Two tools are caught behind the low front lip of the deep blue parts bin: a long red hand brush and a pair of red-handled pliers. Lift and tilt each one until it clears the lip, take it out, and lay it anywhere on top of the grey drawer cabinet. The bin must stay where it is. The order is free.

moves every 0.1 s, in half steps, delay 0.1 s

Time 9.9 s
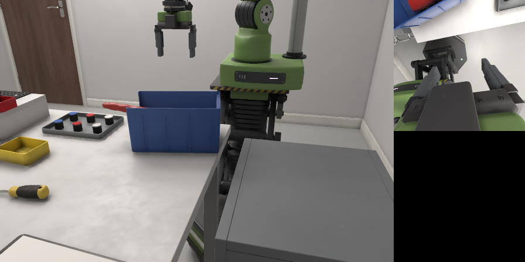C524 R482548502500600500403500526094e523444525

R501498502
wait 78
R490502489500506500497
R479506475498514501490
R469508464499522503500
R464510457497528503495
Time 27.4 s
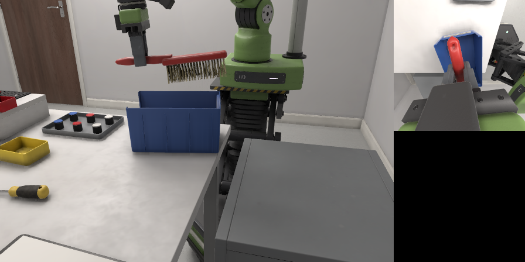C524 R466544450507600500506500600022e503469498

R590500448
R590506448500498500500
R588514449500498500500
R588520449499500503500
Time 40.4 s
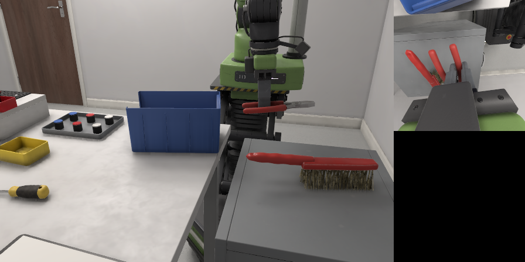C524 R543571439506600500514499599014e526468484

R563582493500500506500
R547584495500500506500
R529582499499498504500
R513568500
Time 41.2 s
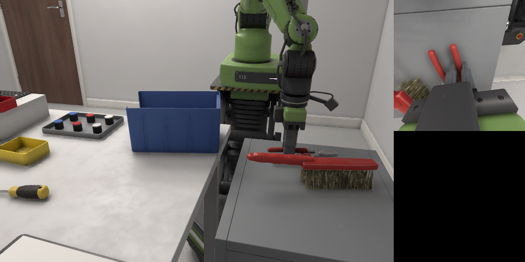C524 R558601437500600501514499599014e538491468

hold
R499498503
hold
R499498503500500500514
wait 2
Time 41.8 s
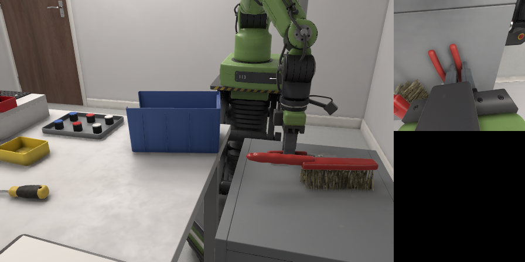C524 R558603437500600500514500599014e538492467

hold
hold
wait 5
R498498501
hold
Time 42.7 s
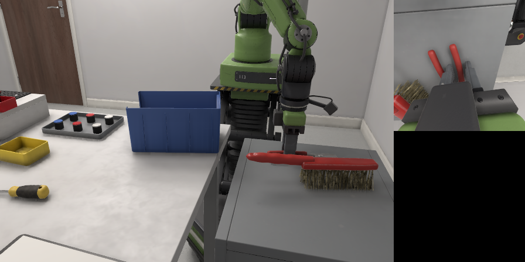C524 R558603437500600500514500599028e538492467

hold
hold
R499480503
R499458503500500500516
R498434505
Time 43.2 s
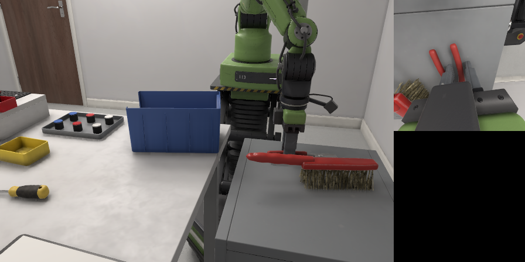C524 R558601437500600500514500599028e538491467

R498416507500500500540
R498402513
R497398522500500500540
R498404526500500500540
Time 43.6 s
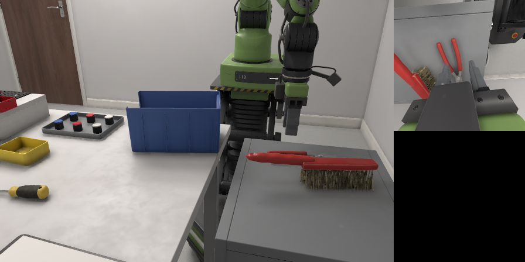C524 R558585438500600500514500599042e537478474

R498416524500500500538
R498436520
R498456513
R498478507502500499500
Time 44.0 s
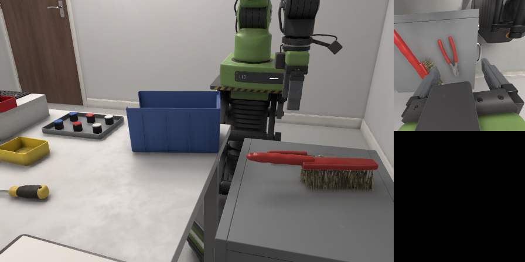C524 R557567443500600500514500599094e537465483

hold
R499498503
hold
hold
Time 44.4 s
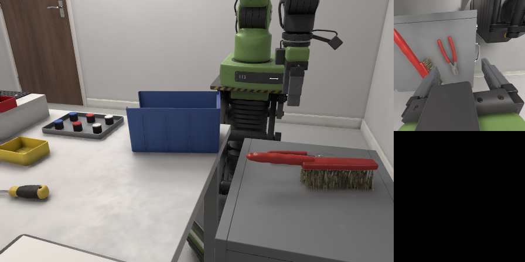C524 R557565443500600500514500599094e537464485

hold
hold
hold
hold
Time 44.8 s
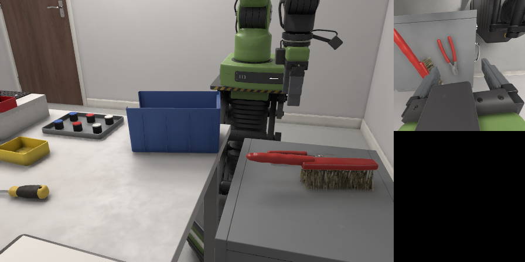C524 R557565443500600500514500599094e537464485

hold
hold
hold
hold
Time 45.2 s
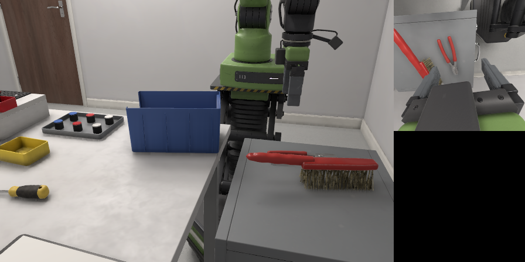C524 R557565443500600500514500599094e537464485

done
